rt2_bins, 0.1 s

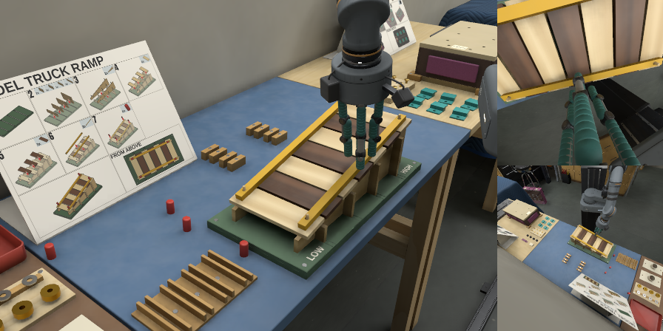R 355 102 117, -7 -18 -98, 17 -97 17, 35. Base. Camera 282 962 572, 28 -82 -50, -94 -33 0

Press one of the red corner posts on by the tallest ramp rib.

0 128 128 128 128 128 128 184 128 128 128
